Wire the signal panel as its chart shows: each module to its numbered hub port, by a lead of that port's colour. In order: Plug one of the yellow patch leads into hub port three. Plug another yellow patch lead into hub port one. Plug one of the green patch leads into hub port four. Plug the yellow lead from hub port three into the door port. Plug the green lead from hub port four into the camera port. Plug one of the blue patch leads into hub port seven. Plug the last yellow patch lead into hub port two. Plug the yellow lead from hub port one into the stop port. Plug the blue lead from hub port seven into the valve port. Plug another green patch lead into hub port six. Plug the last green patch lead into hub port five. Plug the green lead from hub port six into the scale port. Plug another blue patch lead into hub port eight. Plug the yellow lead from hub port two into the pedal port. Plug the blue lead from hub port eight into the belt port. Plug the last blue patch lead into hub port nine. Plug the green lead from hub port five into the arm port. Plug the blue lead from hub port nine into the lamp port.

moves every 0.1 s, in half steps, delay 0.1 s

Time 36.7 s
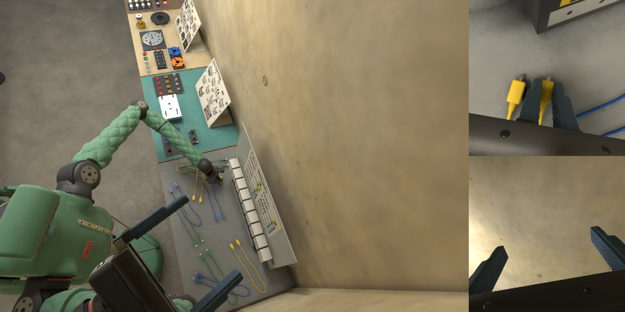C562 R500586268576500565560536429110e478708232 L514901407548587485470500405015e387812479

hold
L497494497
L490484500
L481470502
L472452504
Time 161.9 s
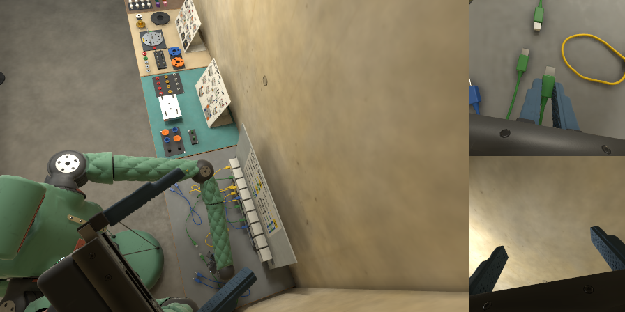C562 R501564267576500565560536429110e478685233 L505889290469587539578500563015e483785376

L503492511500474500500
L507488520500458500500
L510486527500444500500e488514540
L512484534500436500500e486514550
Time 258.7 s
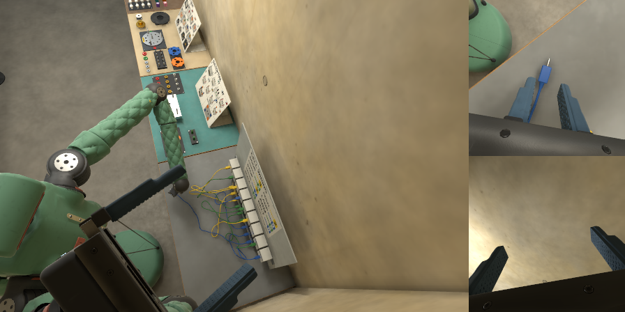C562 R501564268576500565560536429110e478686232 L442891388471594518553500585031e418767473

hold
L497498495
hold
L499496496
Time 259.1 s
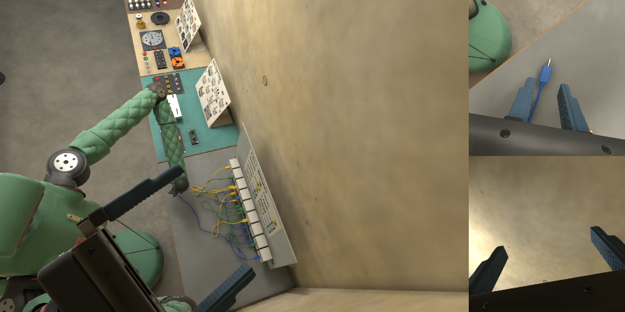C562 R500564268576500565560536429110e478685232 L441891387471594518553500585031e418767473

L499496498
hold
hold
L495508497500504498500
L492522498500508498500
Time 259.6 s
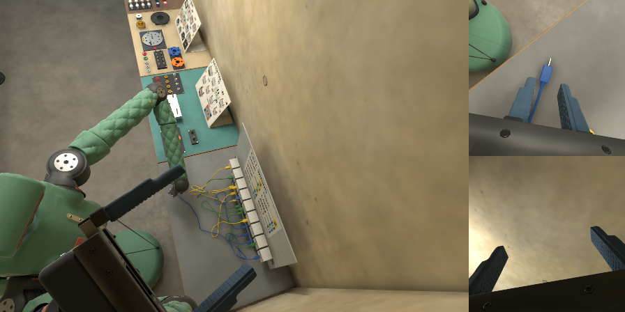C562 R500564268576500565560536429110e478686232 L442891387471594518553500585031e419767473

L488538499500510500500
L487546503500508500500
L486542505500506500500
L488530505
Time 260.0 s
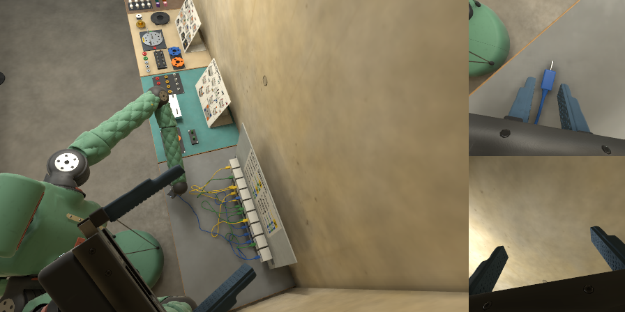C562 R501564268576500565560536429110e478686232 L440899388472594520558500581031e421770471

L491514502
hold
hold
L499496498500500498469
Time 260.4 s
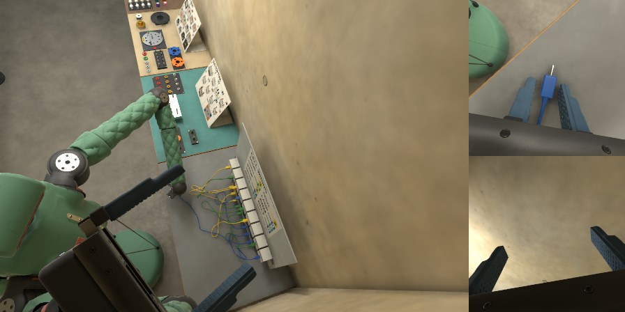C562 R500564268576500565560536429110e478685232 L438902388472594520559500581031e421773471

hold
hold
hold
hold
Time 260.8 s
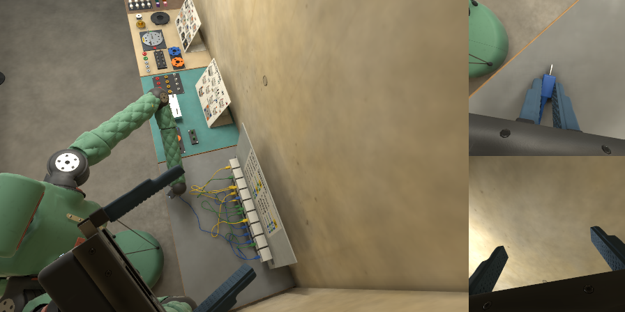C562 R500564268576500565560536429110e478686232 L438902388473594520559500581015e421773471

hold
L499496498
L503484495e514492493
L508468492500498500500
L514448487
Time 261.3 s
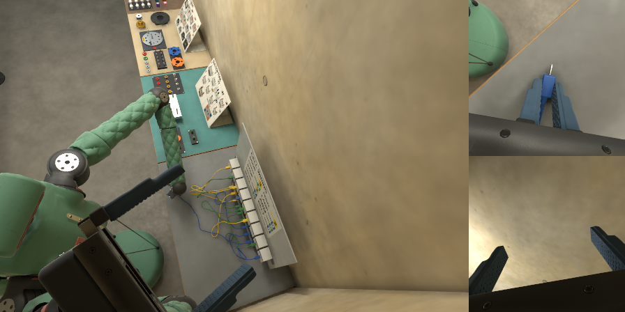C562 R500564268576500565560536429110e478686232 L439901388473594520559500581015e421772471

L514436485501498502500
L514442485
L509458488500498500500
L504478493
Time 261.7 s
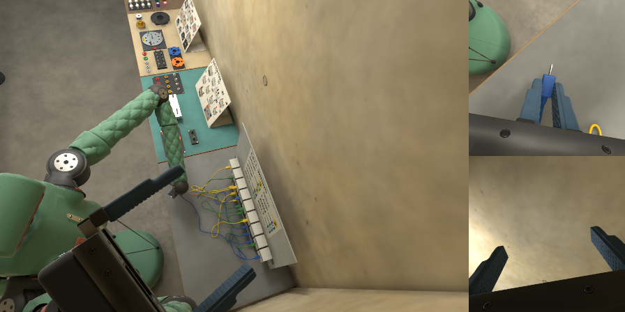C562 R500564268576500565560536429110e478686232 L442890385472594520558500582015e421767472

hold
L498498500
hold
L499496498
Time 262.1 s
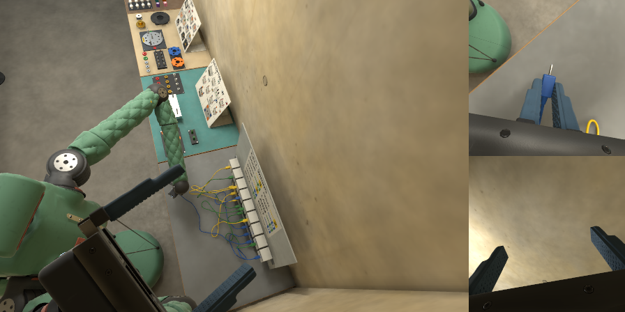C562 R500564268576500565560536429110e478686232 L443888385472594519557500582015e421766472

L504490493500492500500
L514480485500480500500
L527468476502464500500
L537458468502452500500
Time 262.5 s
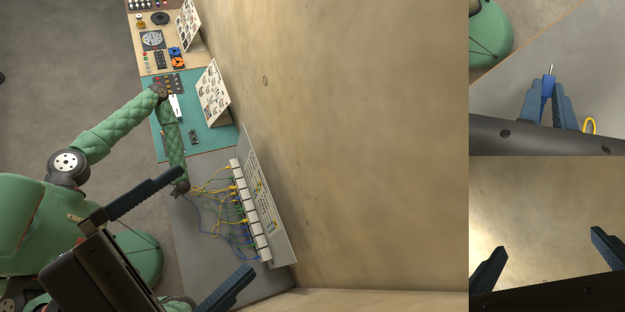C562 R500564268576500565560536429110e478686232 L445886383471594517549500587015e421766472

L544450461500444500500e516484494
L549446460498440500500
L552446457500436500500
L550452457500434500500
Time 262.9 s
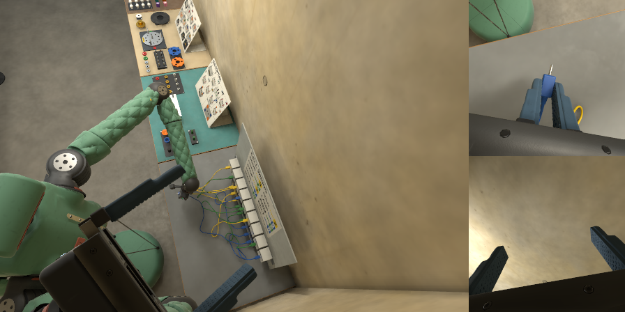C562 R501564268576500565560536429110e478685232 L455876376466594503510500599015e422763471

L550456457500434500500
L549462459500436500500e515498491
L552468457500436500500e519494490
L552472455500436500500
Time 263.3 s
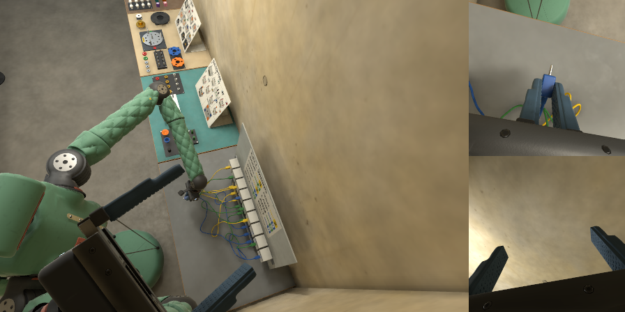C562 R500564268576500565560536429110e478685232 L466868367468594488463499593015e423762471

L552478457500436500500
L552484457500434498500
L552490457500436498500e522508485
L549494459500436498500e525506483
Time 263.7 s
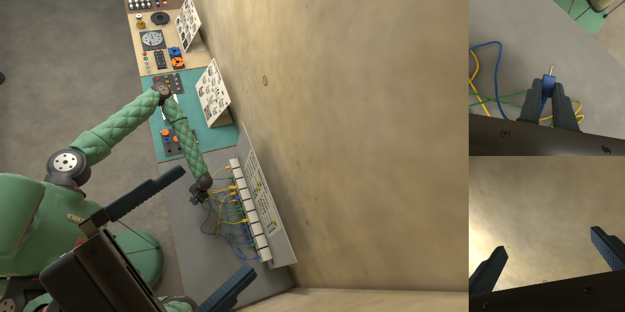C562 R501564268576500565560536429110e478685232 L478864359477594475425499566015e426762470

L551496459500436500500e528510480
L552496457498434500500e526516479
L552498457500434498500e528516478
L551498459500434498500e531516475
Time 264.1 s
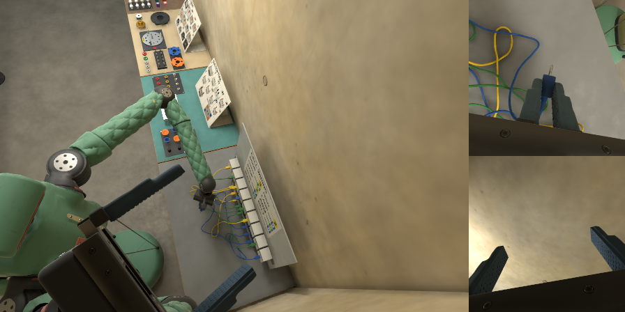C562 R500564268576500565560536429110e478685232 L489864351491594467403499525015e430763467

L551496459500436498500e536514470
L552496457500434500500e539516468
L552496457500434498500e539518466
L552498457500434498500e540524464
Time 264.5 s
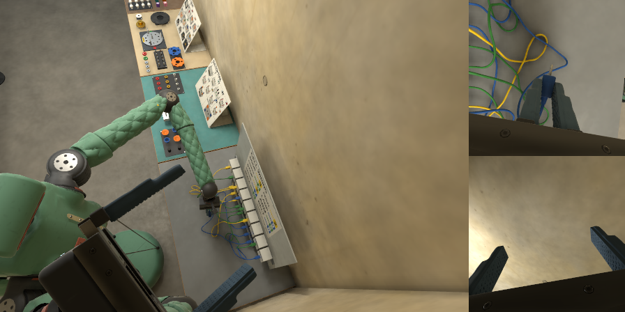C562 R500564268576500565560536429110e478685232 L501864342507594467402499479015e435765462

L553496459500434498500e543526457
L551498459500436500500e544530455
L552498457500434500500e547530450
L551500459500434500500e548532446
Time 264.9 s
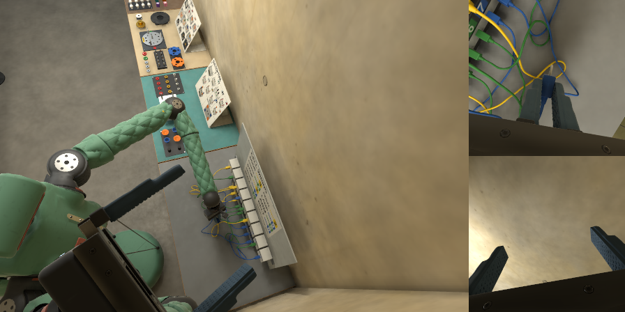C562 R500564268576500565560536429110e478685232 L512864334521594473422499437015e443770455

L549500459500434498500
L549498459500436498500
L551498459500434498500
L551500461500436500500e551532426
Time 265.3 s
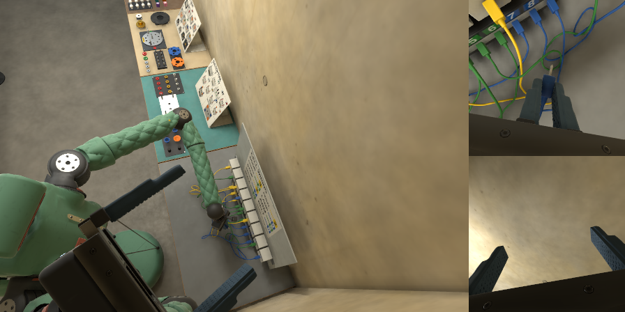C562 R501564268576500565560536429110e478685232 L523864326531594486460499408015e452777445

L549502459500436500500e552528420
L549502460502436500500
L549504460502436499500
L552504465500440498500
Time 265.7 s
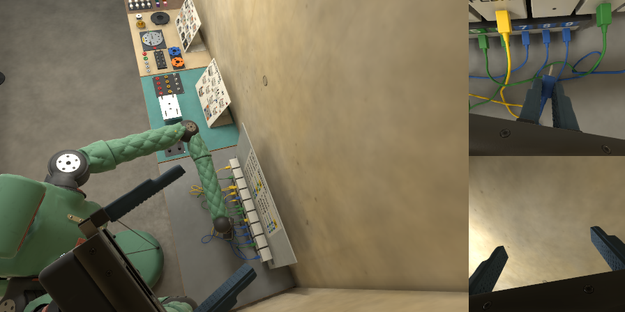C562 R501564268576500565560536429110e478685232 L535866318533594502506500400015e462782430

L554516482500460498500
L556528499500480500500e521520449
L547524509500492500500e514510466
L534506510
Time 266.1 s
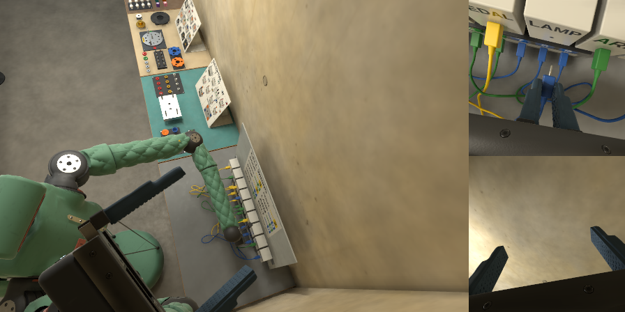C562 R501564267576500565560536429110e478685233 L547870316532594510531500405015e468788418

L517498506
hold
hold
hold
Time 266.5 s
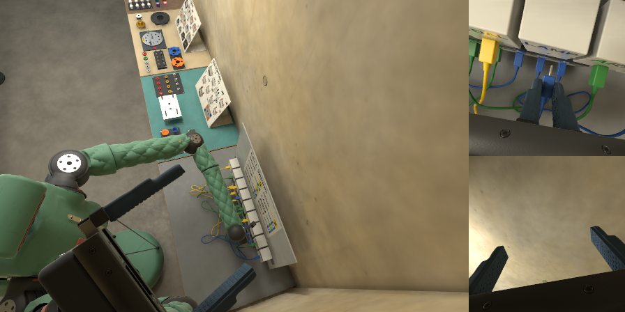C562 R500564268576500565560536429110e478685233 L550871317532594510531500405015e469788416

L502498507
L509498515
L513496515
L513496507
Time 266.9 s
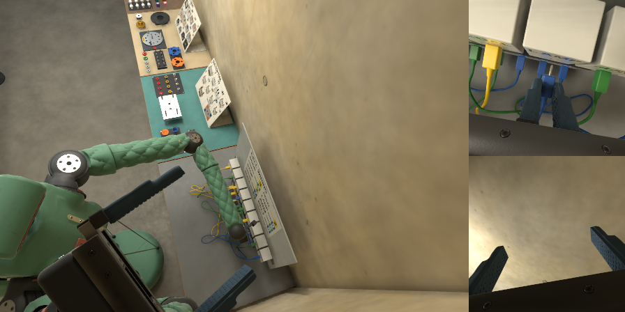C562 R500564268576500565560536429110e478685233 L552871319532594510531500405015e468788417

L516496504
L517496504
L523496506
L523498506
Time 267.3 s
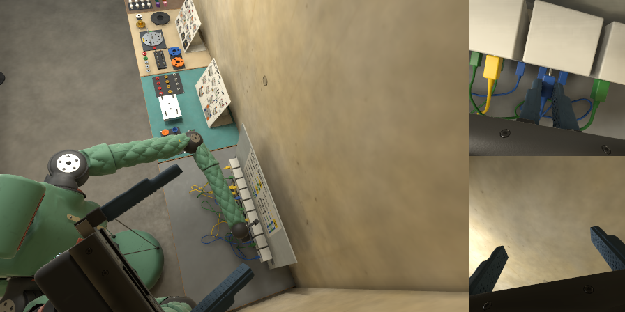C562 R500564268576500565560536429110e478685233 L555870320532594510531500405015e469788417

L517498504
L512500503
L504500501501502496500
L500500500
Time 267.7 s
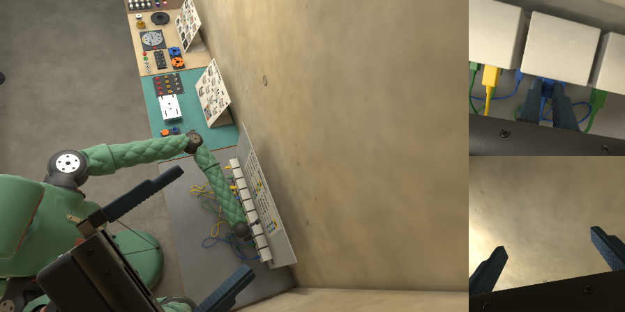C562 R500564268576500565560536429110e478685233 L556871321531594511531500405015e469788416

L498498500e507498489
L497498497500500500500
hold
hold
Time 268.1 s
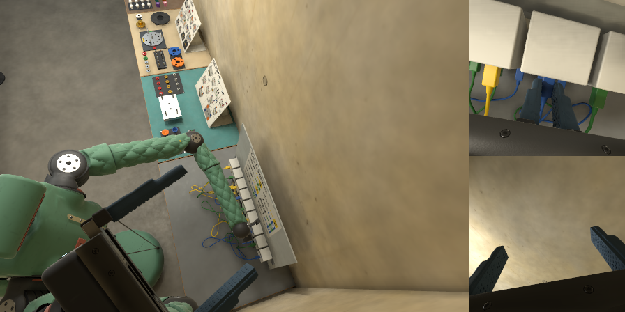C562 R501564268576500565560536429110e478685233 L556871321532594511531500405015e469787416

L496498499500500500516
hold
hold
hold
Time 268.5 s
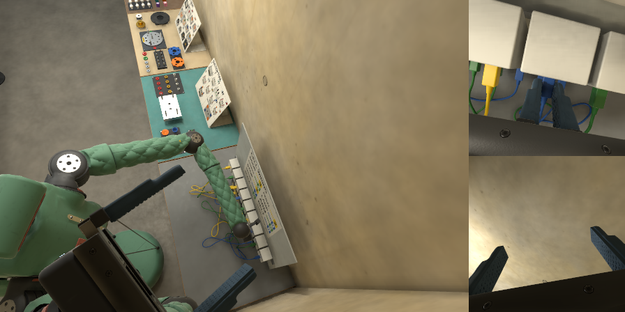C562 R501564268576500565560536429110e478685233 L556871321532594511531500405025e469787417

L497494497
L491480496
L483462494
L469440490
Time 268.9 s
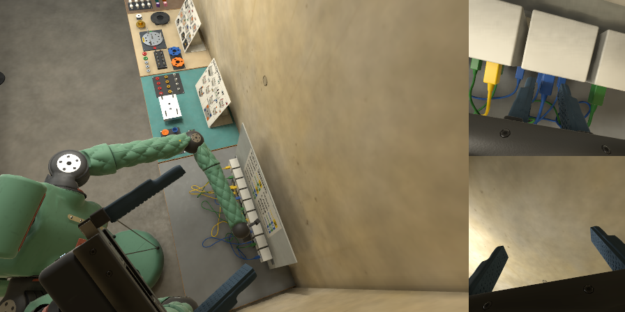C562 R501564268576500565560536429110e478685233 L555869321532594511531500405031e469786417

L454426485
L433428478e502476511
L416438473e502478509
L407442469e501486506
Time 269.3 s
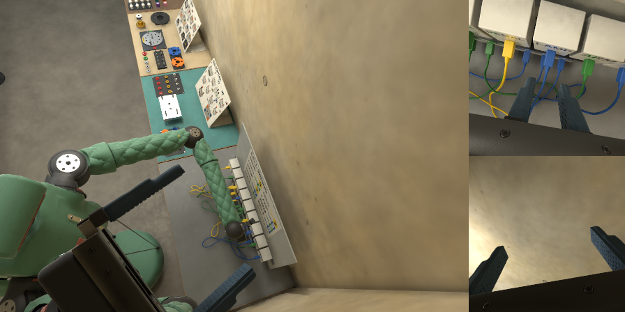C562 R500564268576500565560536429110e478685233 L544855317533594511531500405031e468781421

L403444468e501490504
L407448469e502492500
L416454473e502496499
L433462478e503498497
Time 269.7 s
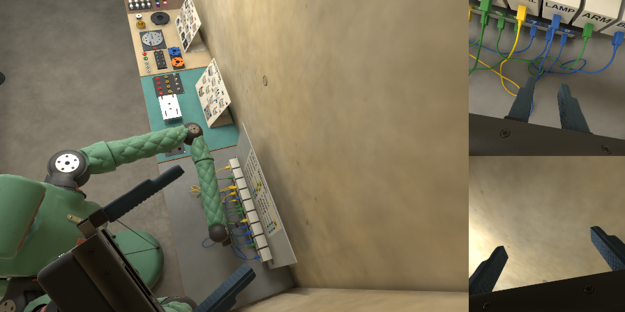C562 R500564268576500565560536429110e478685233 L526844311533594511531500405031e468778424

L454476485e506496493
L477486492e504502493
L491494496e503502495
Le501506496
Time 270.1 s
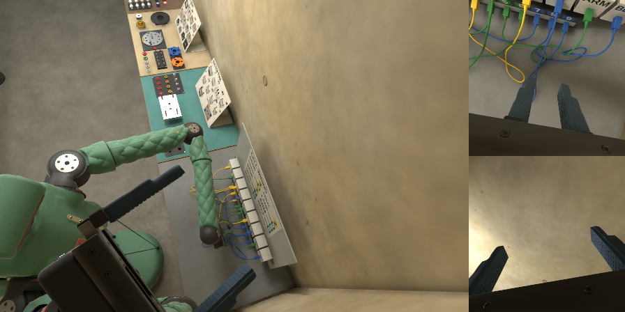C562 R500564268576500565560536429110e478685233 L518840309532594511531500405031e468777424

hold
hold
hold
hold
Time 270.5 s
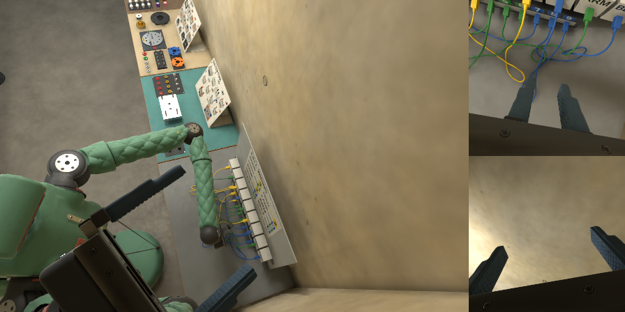C562 R501564268576500565560536429110e478685233 L518840309532594511531500405031e468777424

hold
hold
hold
hold
